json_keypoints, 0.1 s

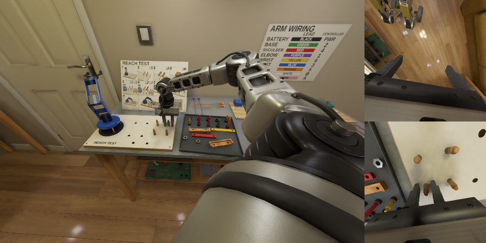R 472 -378 34, 0 0 -100, 78 62 0, 28. L 236 327 343, 0 0 -100, 0 100 0, 110. Base. Head -48 40. Camera 96 -63 455, 51 -57 -64, -75 -67 0
{"right": {"points": [472.2, -377.7, 154.1, 453.5, -392.7, 34.1, 491.2, -362.7, 34.1]}, "left": {"points": [236.1, 327.5, 463.1, 236.1, 392.5, 343.1, 236.1, 262.5, 343.1]}, "base": [0.0, 0.0, 0.000], "head": [-0.843, 0.695]}

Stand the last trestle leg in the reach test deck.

{"right": {"points": [472.4, -377.8, 153.1, 449.7, -395.8, 33.1, 495.1, -359.6, 33.2]}, "left": {"points": [236.3, 327.3, 463.4, 236.3, 392.3, 343.3, 236.3, 262.3, 343.4]}}
